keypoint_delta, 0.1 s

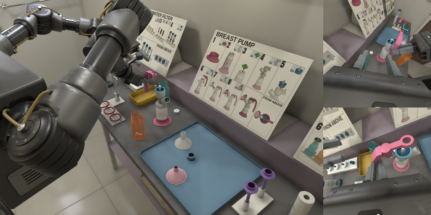R -106 510 906, 49 68 55, 59 20 -78, 8. L -117 468 1017, 70 47 -54, -61 0 -79, 51. Base. Camera 710, -3 59 81, 100 6 0

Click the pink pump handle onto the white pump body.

R513530505506500495496497508 L501500500500501499500501499 B500500500
